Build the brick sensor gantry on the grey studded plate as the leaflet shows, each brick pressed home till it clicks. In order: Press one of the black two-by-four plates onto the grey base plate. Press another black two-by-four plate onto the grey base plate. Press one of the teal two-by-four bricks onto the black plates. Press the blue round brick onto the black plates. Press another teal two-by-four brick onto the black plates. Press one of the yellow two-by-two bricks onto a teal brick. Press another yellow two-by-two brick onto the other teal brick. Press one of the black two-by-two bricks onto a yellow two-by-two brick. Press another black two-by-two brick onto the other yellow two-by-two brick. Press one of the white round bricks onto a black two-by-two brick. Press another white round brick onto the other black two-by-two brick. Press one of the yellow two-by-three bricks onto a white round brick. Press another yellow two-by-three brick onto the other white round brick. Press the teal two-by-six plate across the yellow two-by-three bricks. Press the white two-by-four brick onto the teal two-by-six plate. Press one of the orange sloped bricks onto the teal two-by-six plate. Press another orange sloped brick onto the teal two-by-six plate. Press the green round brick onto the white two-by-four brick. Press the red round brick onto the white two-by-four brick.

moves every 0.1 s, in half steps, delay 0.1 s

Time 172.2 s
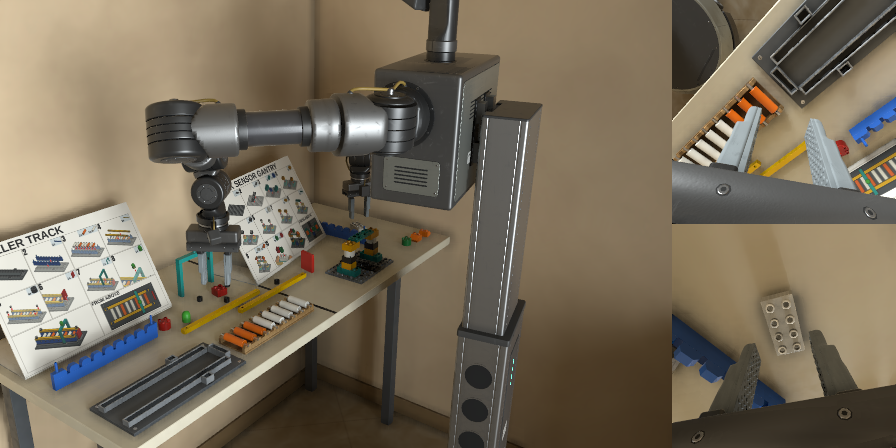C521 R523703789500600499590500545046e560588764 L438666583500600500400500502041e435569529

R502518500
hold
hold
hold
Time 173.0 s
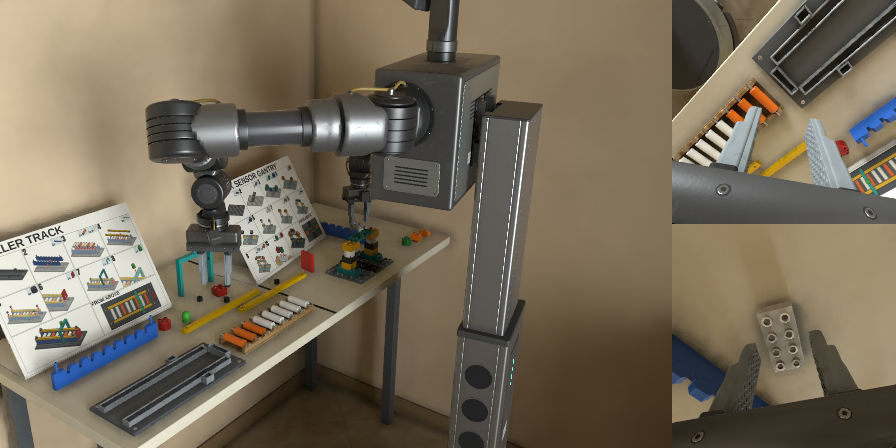C521 R523710789500600500589500545046e557595761 L439666583500600500400500502041e435569529

R498524502
R498512500
hold
hold
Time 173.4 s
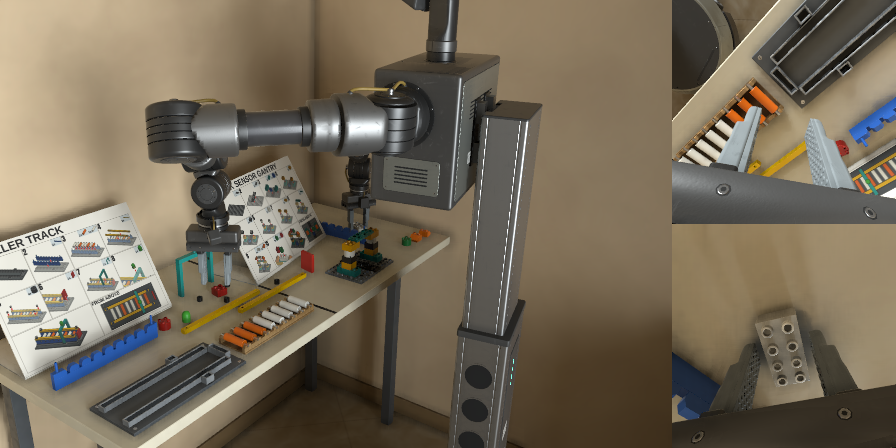C521 R523713789500600500589500545046e555598760 L438666583500600500400500502041e435569529

hold
hold
R500500500500498500460
R500500500500498500460
R500500500500500500460
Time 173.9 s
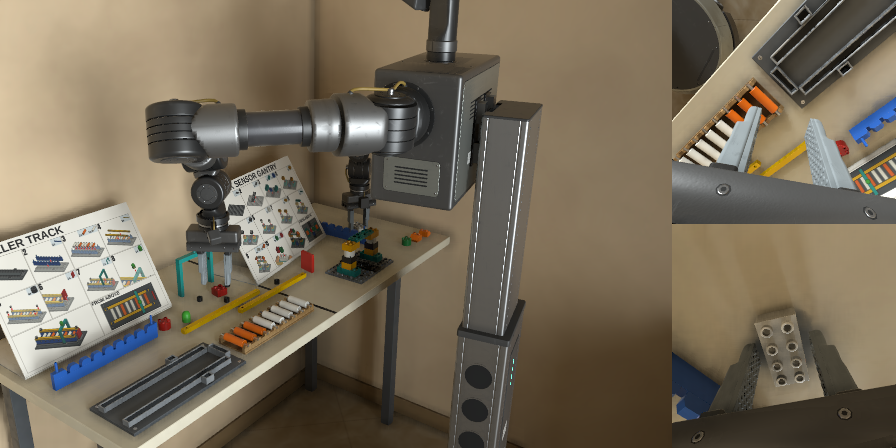C521 R523713789500600500589500545045e555598760 L438666583500600500400500502041e435569529

R500500500500500500461
hold
hold
R500484500
R500458498
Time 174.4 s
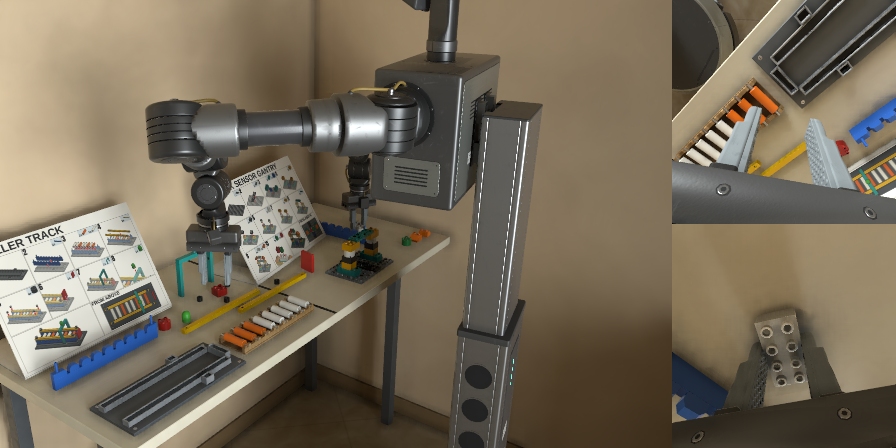C521 R523713789500600500589500545030e556597760 L438666583500600500400500502041e435569529

R500432492500504500500
R499414477500508500500
R495412454500518500500
R493422427498528500500
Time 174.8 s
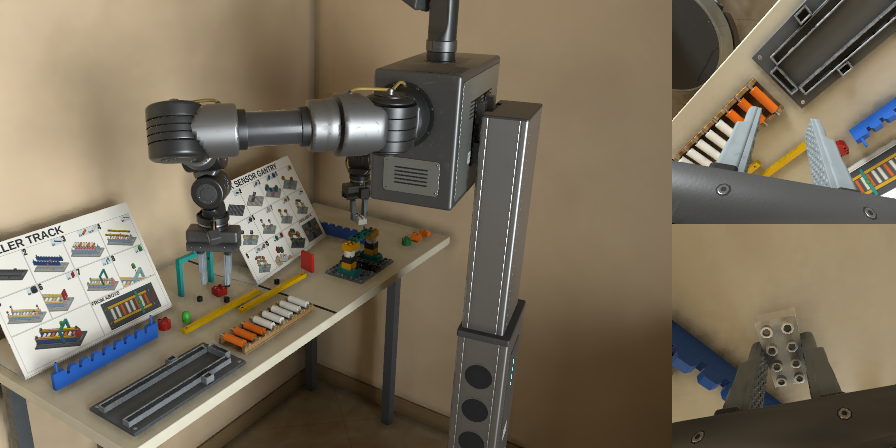C521 R523700787499600501591500542030e564585765 L438666583500600500400500502041e435569529

R488438408498538500500
R488450400498542500500e521474506
R487458393498544500500e507480504
R488464389498546500500
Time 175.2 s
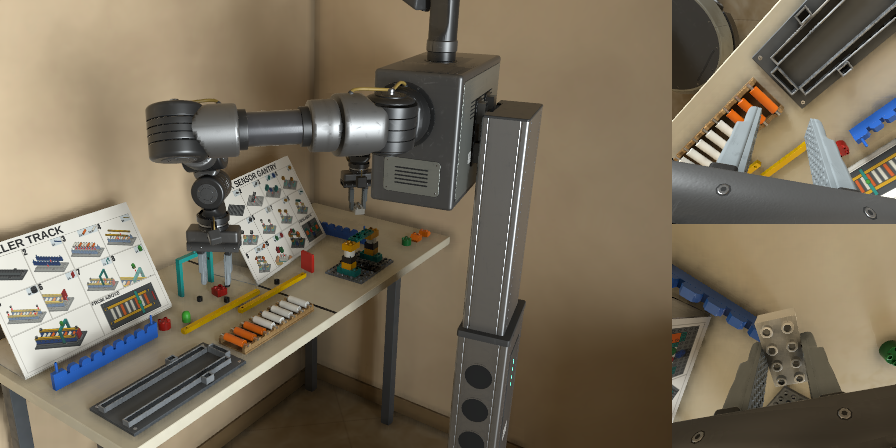C521 R521689772499600501598501522030e569581767 L439666583500600500400500502041e435569529

R488468387498548500500
R490474388498550498500
R493480386498548498500
R497484385500548500500
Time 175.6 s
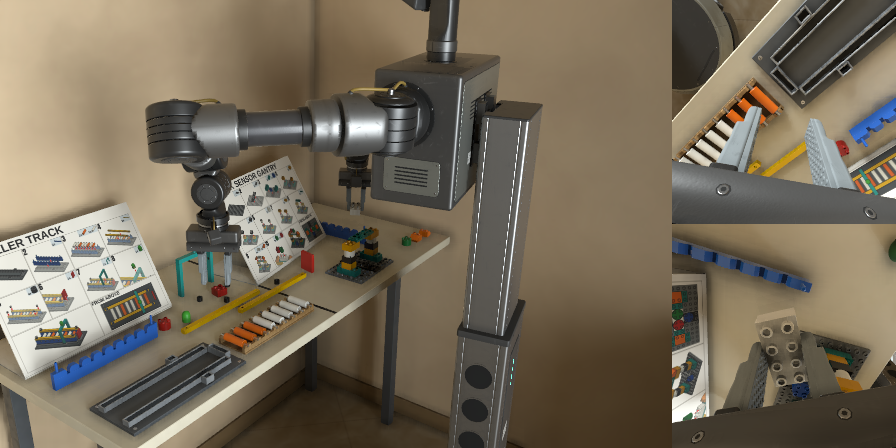C521 R519682747500600500599500485030e566580766 L439666583500600500400500502041e435569529

R503488384500546500500e449510490
R511488386500544500500e442510486
R518494393498538500500
R520500402498532500500
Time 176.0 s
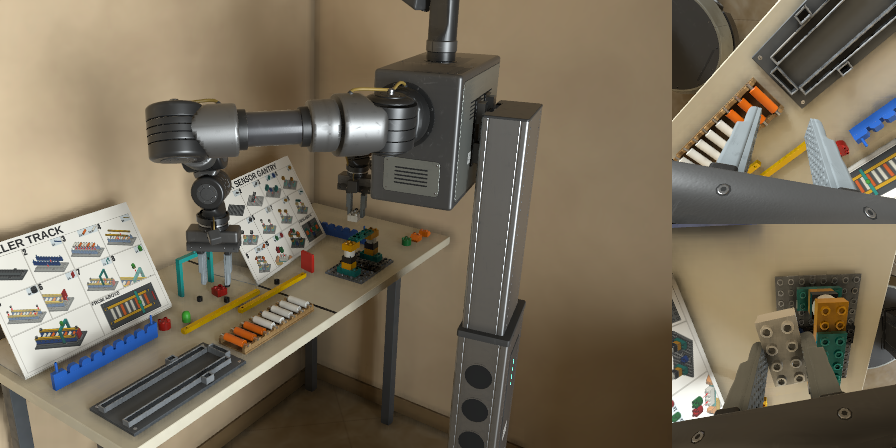C521 R520679725500600501590501457030e556582764 L438666583500600500400500502041e435568529

R517512428498522500500
R508524459
R503526486
R503516496
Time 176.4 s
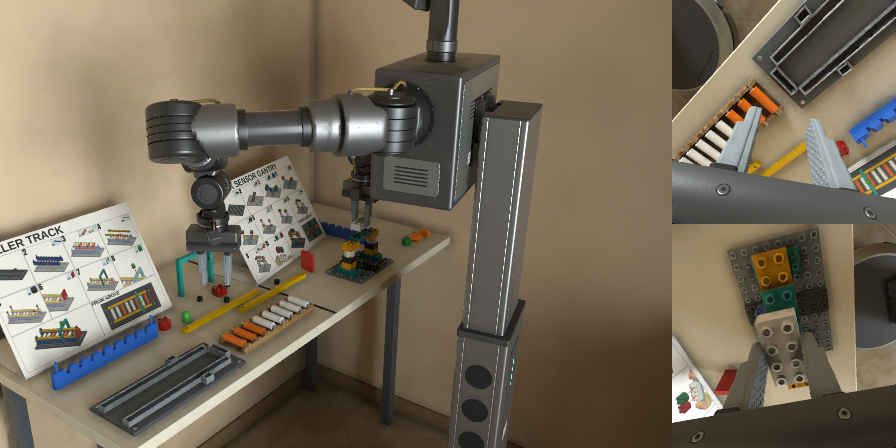C521 R523681713500600500584500446030e550586761 L438666583500600500400500502041e435569529

R502504500
hold
hold
R500504500
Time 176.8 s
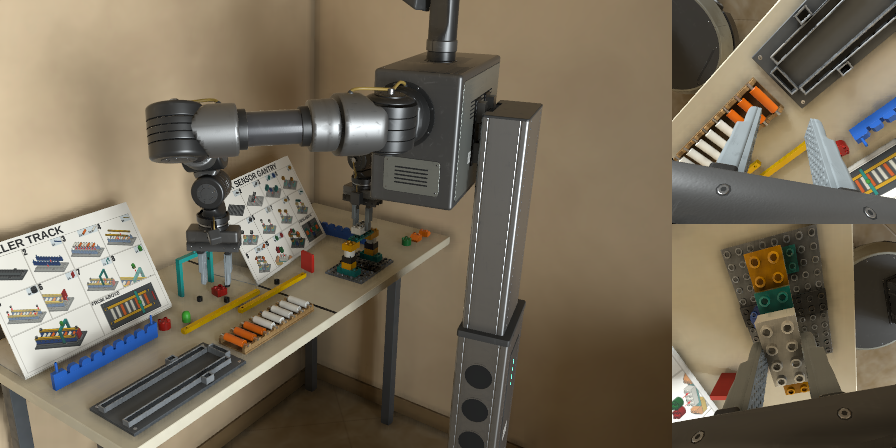C521 R523683713500600500584500446030e550588761 L438666583500600500400500502041e435569529

R500510500
R500514500
R500512500
R500516500
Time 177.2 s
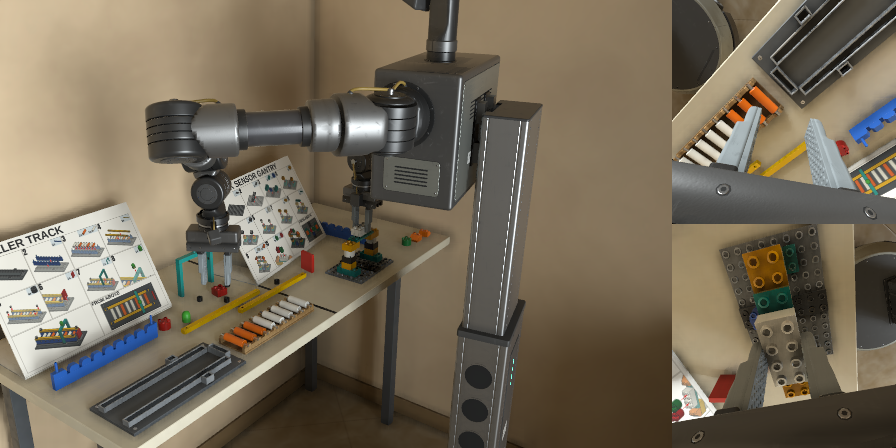C521 R523685713500600500584500446030e550589761 L438666583500600500400500502041e435569529

R500520500
R500526500
R500528500500500498500
R500526500
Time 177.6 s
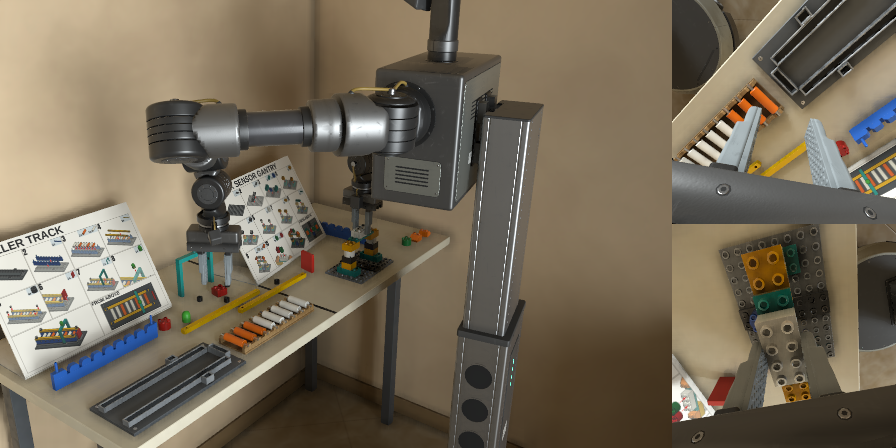C521 R523686713499600500584501446031e550590761 L439666582500600500400500502041e435569529

R500524500
R500514500
R500504500
R500502500
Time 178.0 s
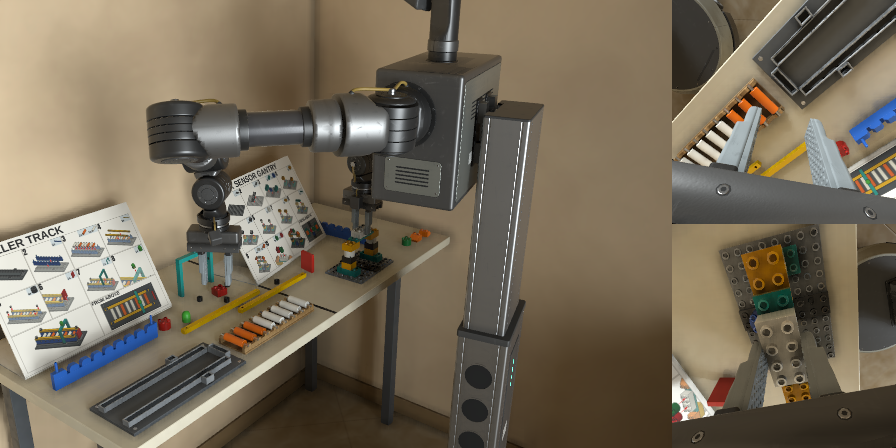C521 R523686713500600501584501446030e549590760 L439666582500600500400500502041e435569529

hold
hold
hold
hold
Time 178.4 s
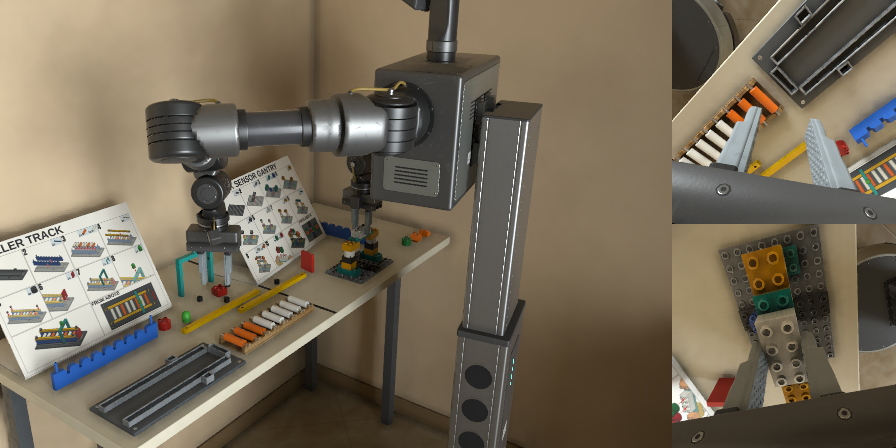C521 R523686713500600501584500446030e549590760 L438666583500600500400500502041e435569529

R500502500500500500516
hold
hold
hold
hold
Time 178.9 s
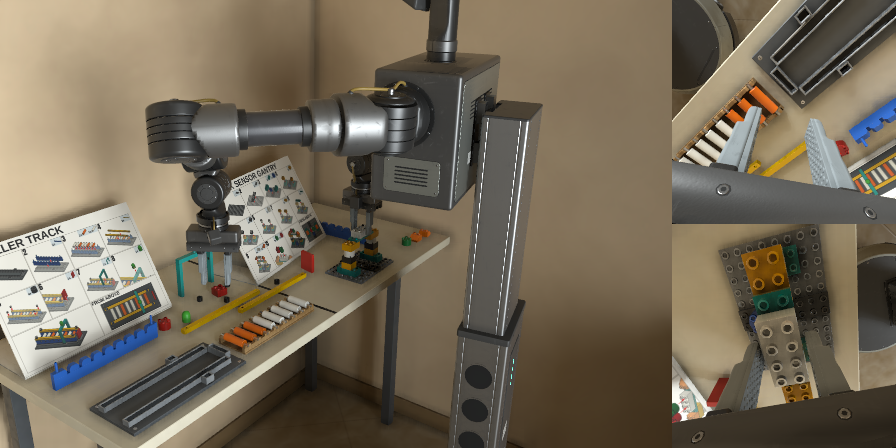C521 R523686713500600501584500446046e549590760 L438666583500600500400500502041e435569529

hold
R498484502500498500500
R491458504502494498500e482466500
R471442512509484496500e445442489
R439446526518470489500e402426470
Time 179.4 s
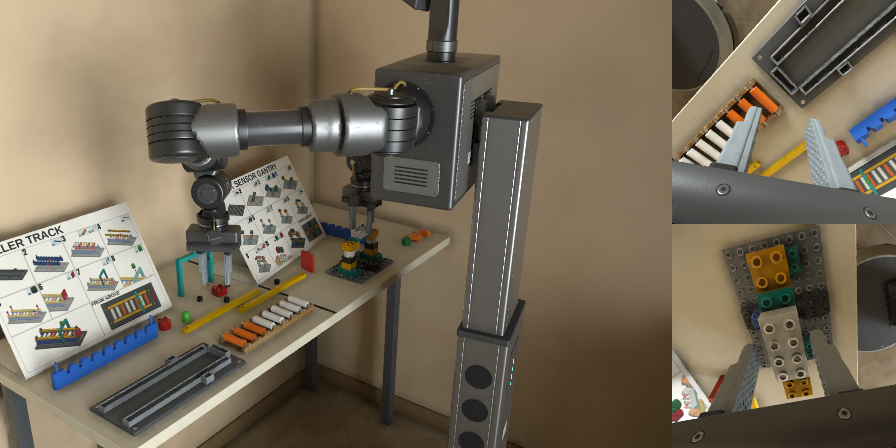C521 R522683713501600501585500447046e548588761 L438666583500600500400500502041e435569529

R413454537527458487500e376420448
R404462542531452486500e373422433
R401464543535450489500e383432425
R403464545536450493500e405446427
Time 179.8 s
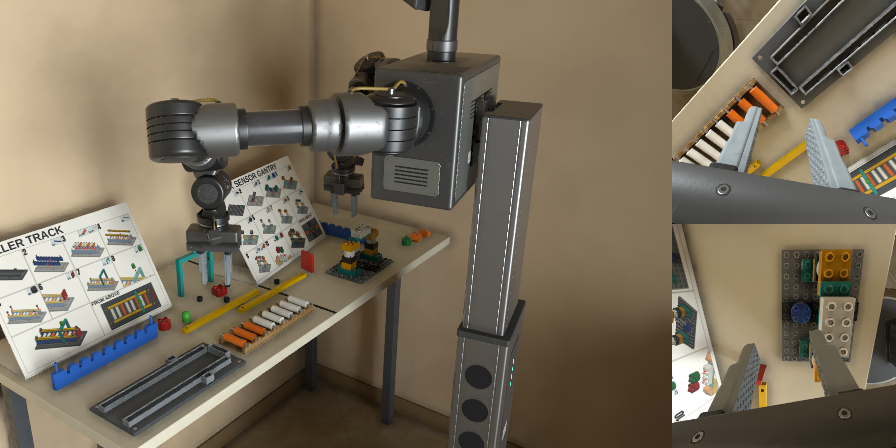C521 R508674719505598517595500470046e527573752 L438666583500600500400500502041e435568529

R405464544533452497500
R408466540531456498500
R421474535524466501500
R440488524516478501500
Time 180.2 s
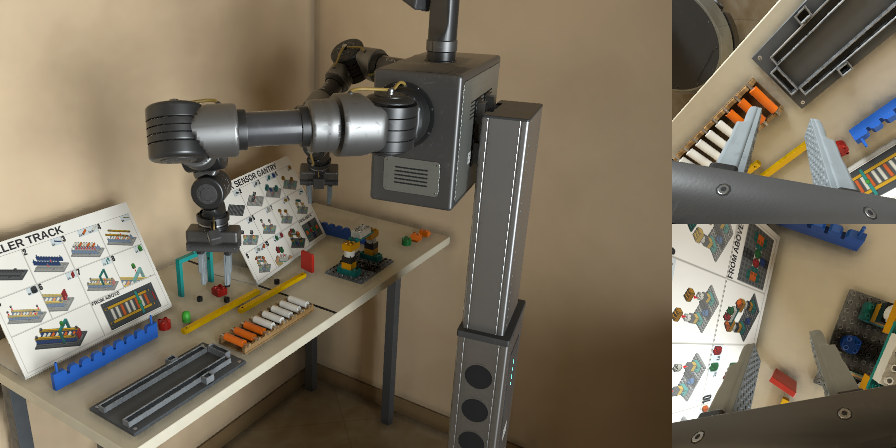C521 R489667728499592540600500502046e512564740 L438666583500600500400500502041e435568529

R464496517510488502500
R484500509
hold
hold
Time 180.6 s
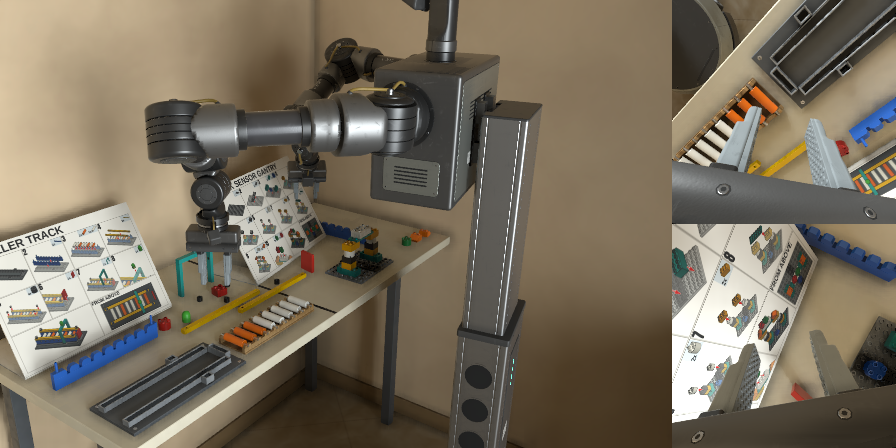C521 R480665731494588547599500513046e509564736 L438666583500600500400500502041e435569529

R502500498500498500500
hold
hold
B500500499
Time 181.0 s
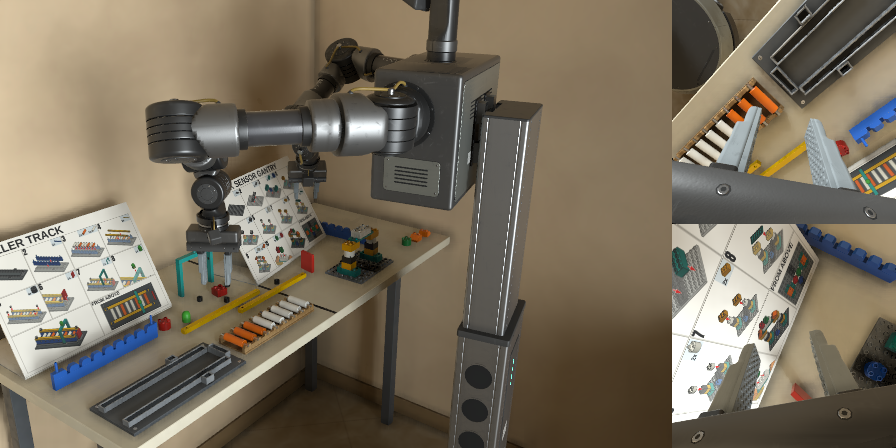C521 R480665731494588547599500514046e509564736 L438666583500600500400500502041e435569529

R500500500 B499500493
B498500481
R502500502 B497500467
L501498504 B496500454
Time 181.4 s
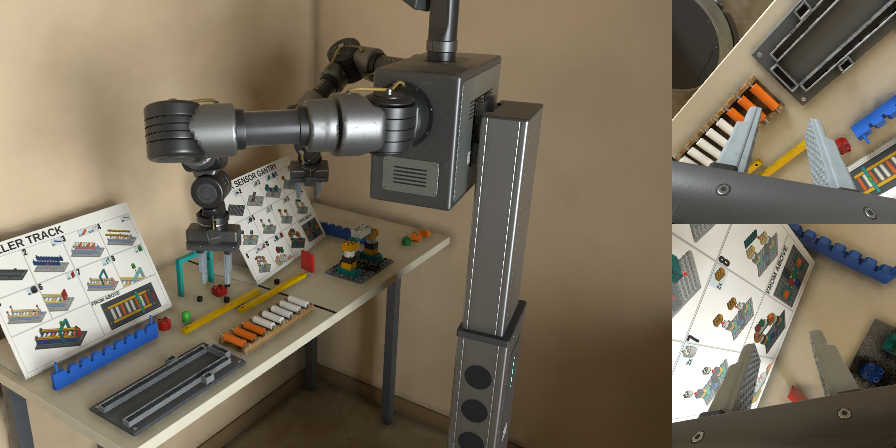C521 R484665733495588547599500511046e513564737 L438666585500600500400500504041e434569532

R505502505 B495500442
L503498505 B494500434
R504500501500502500500 B493500429
L502500500 B493500425
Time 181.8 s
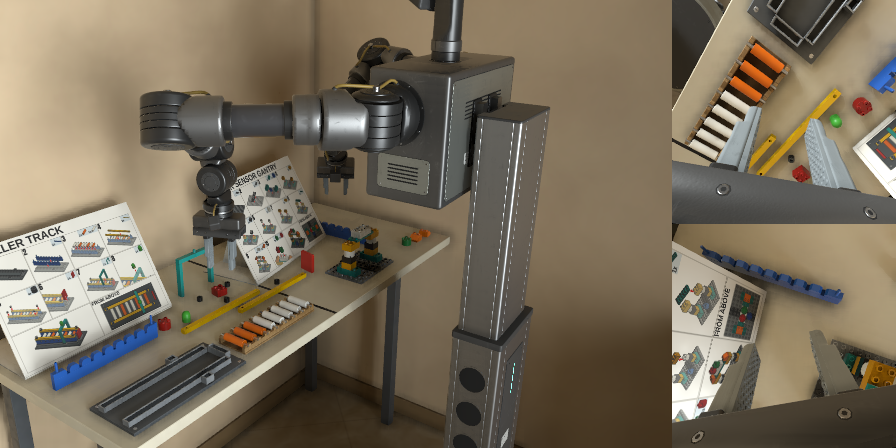C521 R507665745503588547600500495046e537564744 L438666607500600500402500520041e426569555

B493500426
L500500500 B493500427
B493500433
B494500441
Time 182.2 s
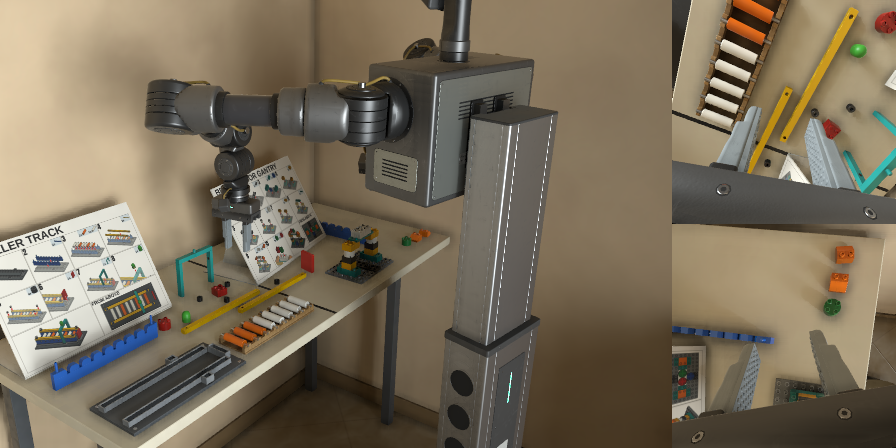C521 R542665753513588545596500472046e570564746 L444666634500600500409500542041e420569586

B495500451
B497500461
B498500476
R496500499 L496502497 B499500489
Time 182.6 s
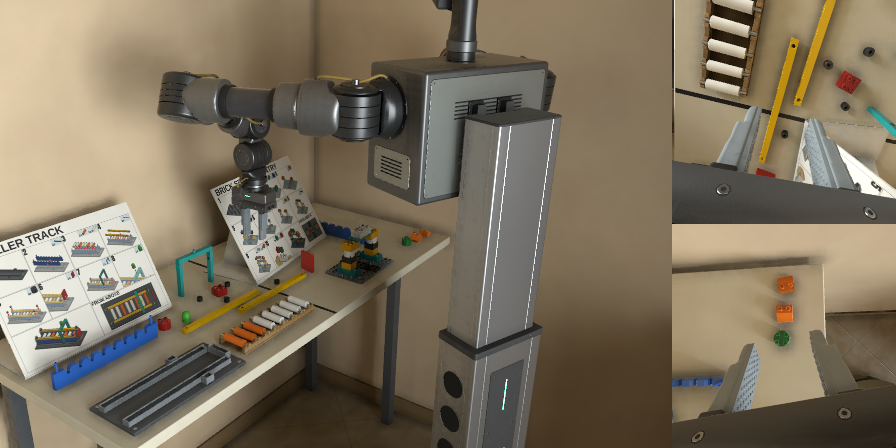C521 R567665755520588543591500458046e594564744 L452666652500600500417500555041e421569609

R494500499500498500500 L497500495
L497500495
hold
hold
